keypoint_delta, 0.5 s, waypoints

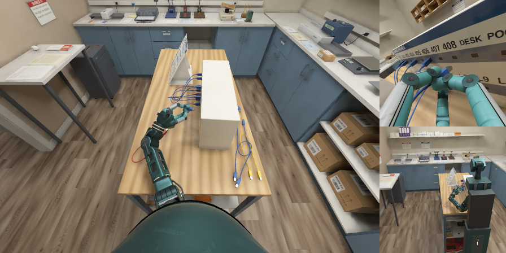R -11 510 535, 82 3 57, 29 84 -46, 9, tips 0 -12 155, -9 -5 134, -13 8 153. Base. Head 0 50. Camera 667, 0 77 64, 100 0 0

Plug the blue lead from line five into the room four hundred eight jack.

R526509498495493503493477512t500511495i500500500m516491491 B500500500
